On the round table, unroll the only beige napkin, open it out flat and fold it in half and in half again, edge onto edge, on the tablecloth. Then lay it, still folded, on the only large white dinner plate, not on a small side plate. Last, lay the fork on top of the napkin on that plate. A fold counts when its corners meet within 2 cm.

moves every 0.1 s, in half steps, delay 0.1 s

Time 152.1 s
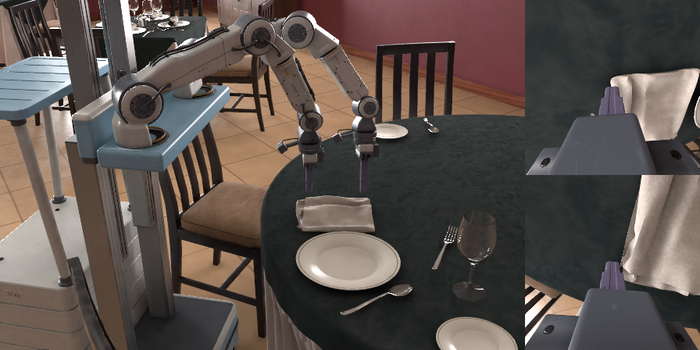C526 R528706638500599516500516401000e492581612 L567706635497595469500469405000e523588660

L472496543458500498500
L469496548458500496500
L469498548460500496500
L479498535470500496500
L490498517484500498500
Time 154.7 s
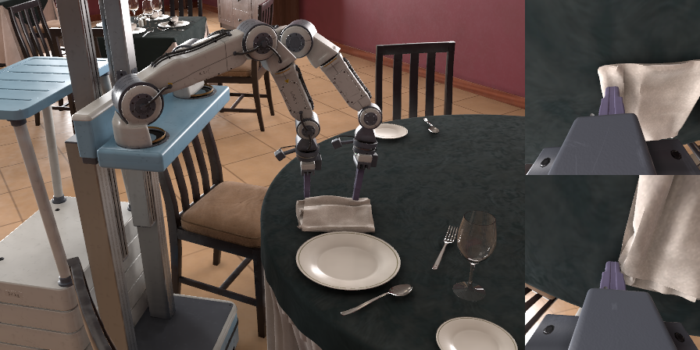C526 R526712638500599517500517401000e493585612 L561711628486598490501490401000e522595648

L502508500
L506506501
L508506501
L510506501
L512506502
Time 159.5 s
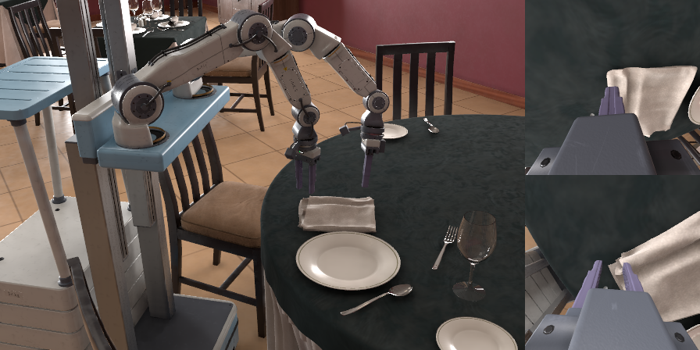C526 R525705636500600507582504443034e490579614 L569702633488597479501479402000e523591656

R495500495495454495500 L499498504494500499500
R495500495495454493500
R495500495495452493500 L499498504494500499500
R496500497497452494500 L499498504494500499500
R496500497497452494500 L501498504494498499500
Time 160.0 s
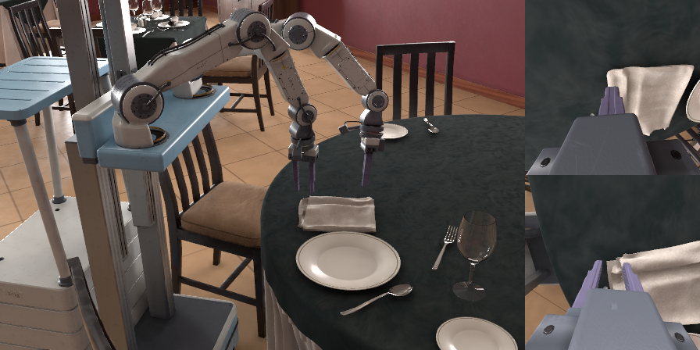C526 R524705635503600505596499472034e489578615 L569702634489596476501475403000e523590658

R496500497495454495500 L502498502
R497502495495456495500 L502498502496500499500
R498500498497470495500 L500498502496500499500
R498500498
hold
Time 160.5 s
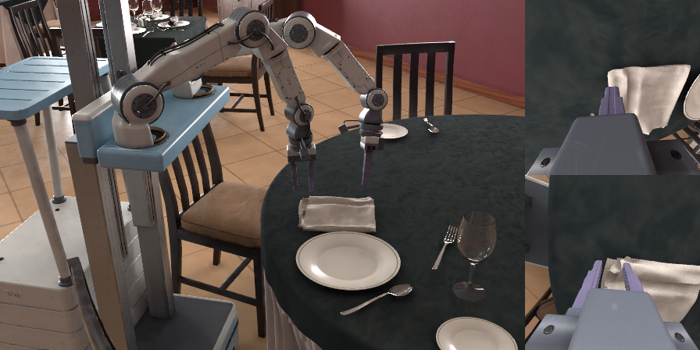C526 R523705635505600503600495500034e488577616 L569701635489596473501473404000e523590659

hold
hold
R500516498
R499532496
R499540496
R500534498
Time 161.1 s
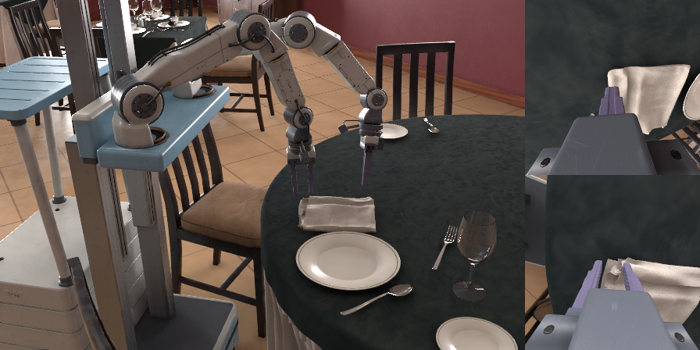C526 R523709634505600503600495500034e489580616 L569701635489596472501472404000e523590659

R500526498
R500520500
R500514500
R498510500
R498510500502500500495
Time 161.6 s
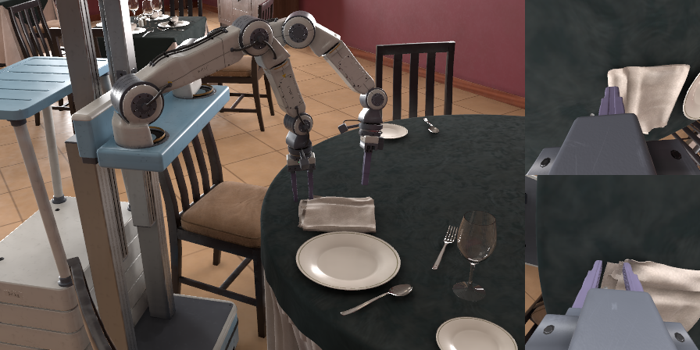C526 R523712634506600503600494500034e490583616 L569701635489596472501472404000e523590659

hold
R500510500502500502493
R502510498
R504510499500500502490
R506510499500500500490
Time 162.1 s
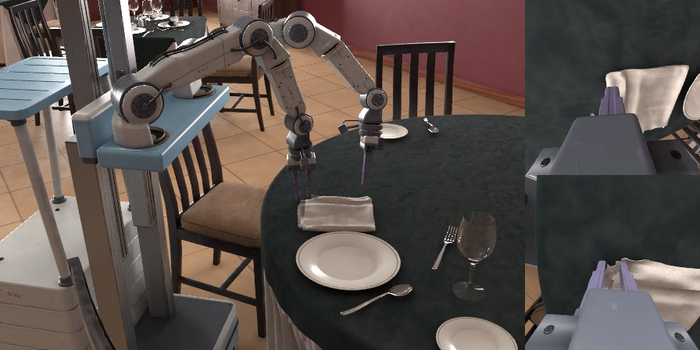C526 R524712634506600504600494500013e490583616 L569701635489596472501472404000e523590659

R504510499500500502496
R508510499
R506510499500500502497
R508510499
R508510499
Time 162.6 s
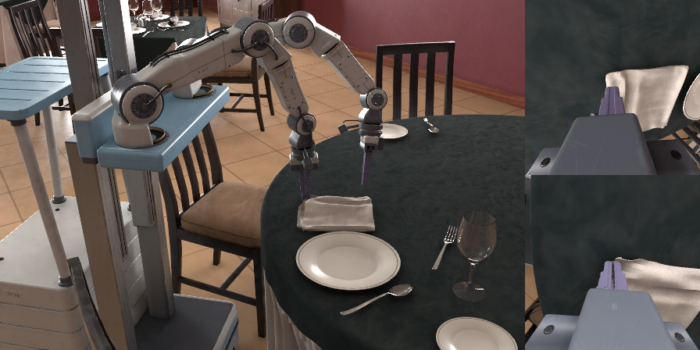C526 R526712634505600503600495500003e491584616 L569701635489596472501472404000e523590659

R510510499
R510508499
hold
R502506498
R502502498
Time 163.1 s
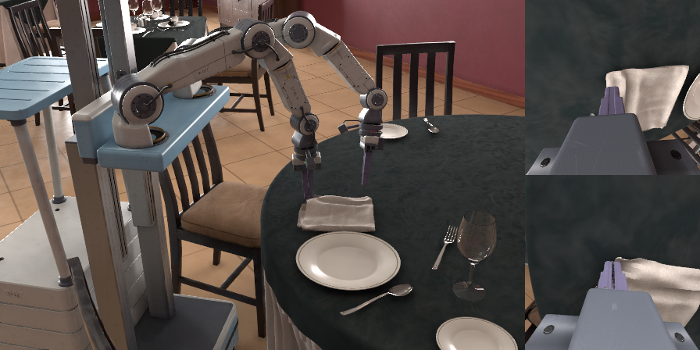C526 R527712634505600503600495500002e491585615 L569701635489596472501472404000e523590659

R502500498
R502498500
R502496500500500500516
R500494500
R496494499500500500521
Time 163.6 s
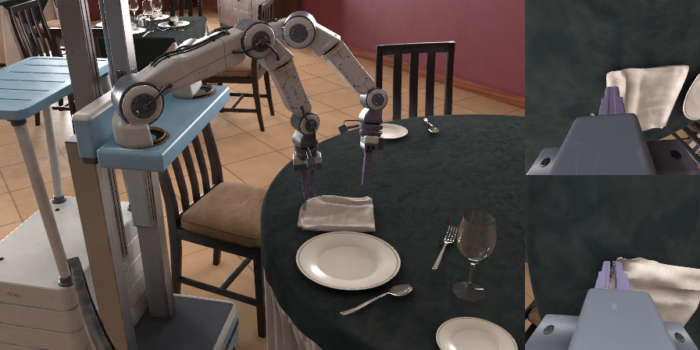C526 R528711634505600503600495500018e491584615 L569701635489596472501472404000e523590659

R490492501
R486490500500500500506
R484482500
R484476502
R485470504
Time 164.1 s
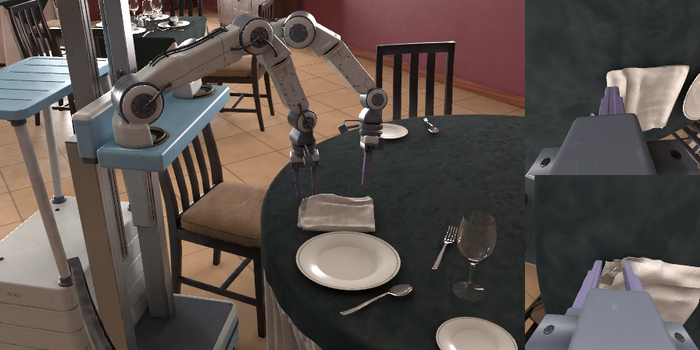C526 R525708634505600503600495500035e490581615 L569701635489596472501472404000e523589659

R487472508
R491480507
R495490503
hold
hold
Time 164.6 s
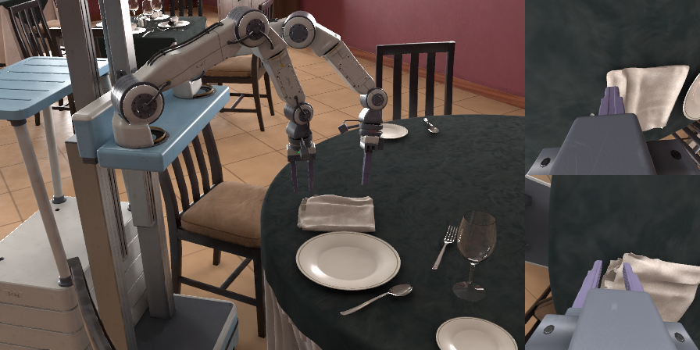C526 R523704635505600503600495500035e488577616 L569701635489596472501472404000e523590659

hold
R488502498499500506478
R478502497501500510466
R472506496501500510500
R475510494
R480520495
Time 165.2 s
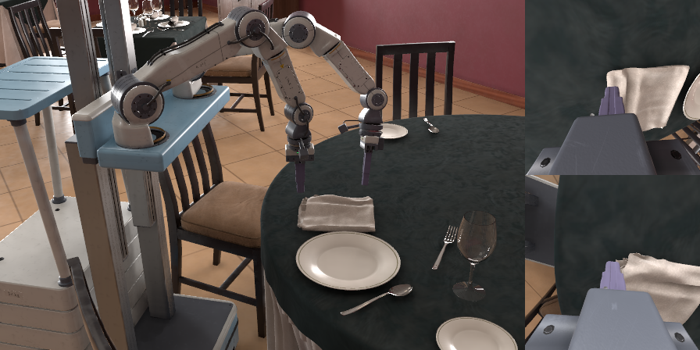C526 R520705634500600504600500500000e488577615 L569701635489596472501472404000e523590659

R486528496
R496530497
R502526498
R512514502
R518504502
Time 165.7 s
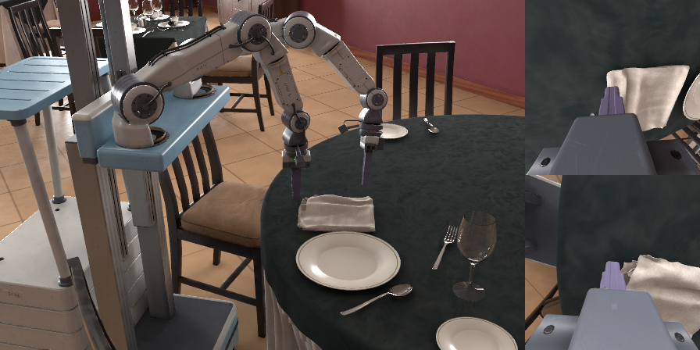C526 R518711634500600504600500500000e489581616 L569701635489596472501472404000e523590659

R522496503
R522494501
R520496503
R518500502
R516504504
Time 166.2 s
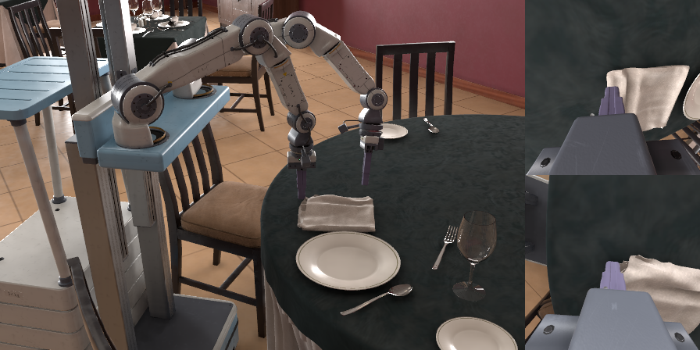C526 R523710634500600504600500500000e490583615 L569701635489596472501472404000e523590659

R514508502
R510512501
R506512501
R504510501
hold
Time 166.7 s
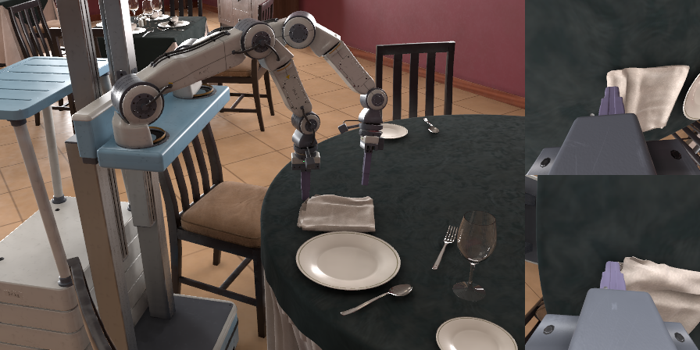C526 R525712635500600504600500500000e491585615 L569701635489596472501472404000e523589659

R500500500
R500492500
R498482500
R495470503
R490462515
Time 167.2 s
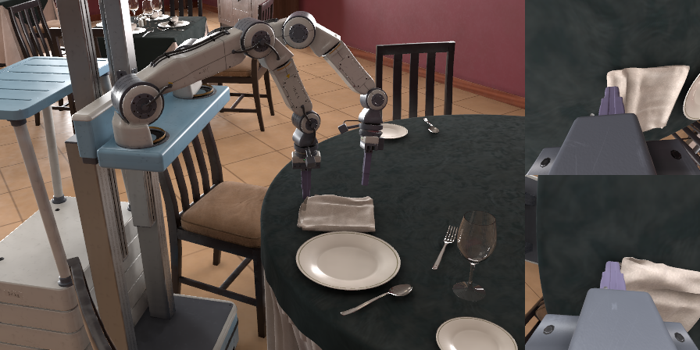C526 R525709635500600504600500500000e491583615 L569701635489596472501472404000e523590659

R486458526
R486470524
hold
R497496504
hold
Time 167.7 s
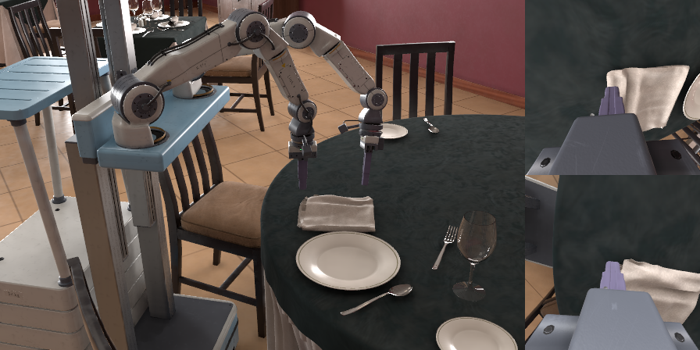C526 R523704638500600503600500500000e488579617 L569701635489596472501472404000e523590659

hold
R504500499500516500528
R506500497500532502500
R509500495500544502500
R509498493500546502500
R509498493500548502500
